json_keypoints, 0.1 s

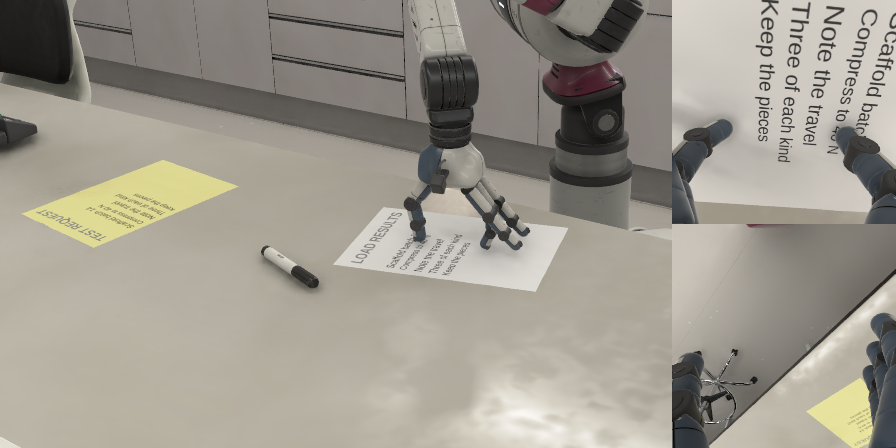R 459 29 285, 0 0 -100, 0 100 0, 126, tips 0 -75 145, 23 74 147, 0 74 147, -23 74 147. L 427 550 19, -1 0 -100, 88 -48 -1, 82, tips 0 51 145, 23 -99 132, 0 -49 147, -23 -99 132. Camera 731 2010 732, -8 -90 -42, -99 12 -6
{"right": {"points": [459.3, 28.9, 404.9, 459.4, -44.2, 284.9, 459.4, 101.9, 284.9], "thumb": [0.0, -75.3, 145.1], "index": [23.0, 73.6, 146.7], "middle": [0.0, 73.6, 146.7], "ring": [-23.0, 73.6, 146.7]}, "left": {"points": [427.3, 549.6, 139.3, 471.5, 525.3, 19.0, 381.9, 574.5, 19.6], "thumb": [0.0, 51.1, 145.4], "index": [23.0, -99.4, 132.0], "middle": [0.0, -48.8, 146.7], "ring": [-23.0, -99.4, 132.0]}}

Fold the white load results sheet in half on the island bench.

{"left": {"points": [427.3, 549.6, 136.3, 471.7, 525.2, 16.0, 381.7, 574.6, 16.6], "thumb": [0.0, 50.8, 145.5], "index": [23.0, -102.4, 129.1], "middle": [0.0, -49.3, 146.6], "ring": [-23.0, -102.5, 129.1]}}
